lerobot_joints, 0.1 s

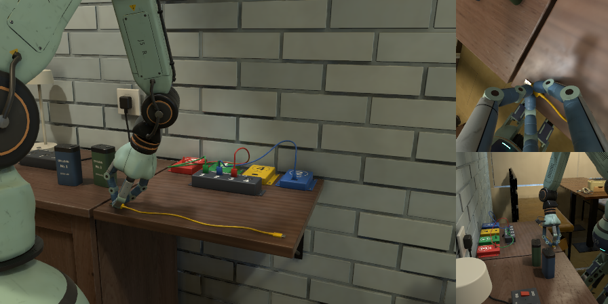R joints 15 24 131 59 36 27, 337 19 819, 6 47 -88, -11 -88 -47, 5, tips 0 -7 143, 12 4 144, -12 3 144. Torso joints 229. Base. Camera -418 -411 1159, 94 22 -26, 23 -97 1
{"j1.pos": 15.5, "j2.pos": 24.2, "j3.pos": 130.5, "j4.pos": 59.5, "j5.pos": 35.9, "j6.pos": 26.8, "grip.pos": 4, "thumb_x.pos": 0.0, "thumb_y.pos": -7.2, "thumb_z.pos": 142.7, "index_x.pos": 12.1, "index_y.pos": 3.6, "index_z.pos": 144.5, "middle_x.pos": -11.7, "middle_y.pos": 3.4, "middle_z.pos": 144.5, "t1.pos": 228.6, "forward.pos": 0.0, "left.pos": 0.0, "turn_left.pos": 0.0}

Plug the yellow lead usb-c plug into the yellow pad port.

{"j1.pos": 15.9, "j2.pos": 24.3, "j3.pos": 130.3, "j4.pos": 59.1, "j5.pos": 36.2, "j6.pos": 26.8, "grip.pos": 0, "thumb_x.pos": 0.0, "thumb_y.pos": -7.6, "thumb_z.pos": 143.2, "index_x.pos": 4.6, "index_y.pos": 2.2, "index_z.pos": 141.2, "middle_x.pos": -4.3, "middle_y.pos": 2.2, "middle_z.pos": 141.3, "t1.pos": 228.6, "forward.pos": 0.0, "left.pos": 0.0, "turn_left.pos": 0.0}
